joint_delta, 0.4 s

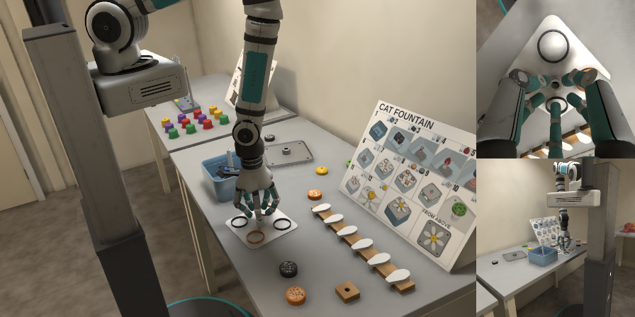R joints 37 66 129 0 -15 -27, 278 -163 52, 0 0 -100, 98 -18 0, 37, tips 0 -27 146, 27 -9 146, 15 21 146, -16 22 146, -25 -8 146. Torso joints 930. Base. Camera -122 -983 686, 36 82 -45, 87 -46 -14

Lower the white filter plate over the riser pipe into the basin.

R503543468500489497480t500506498i492503497m495494497r505493497l507502497 B500500500
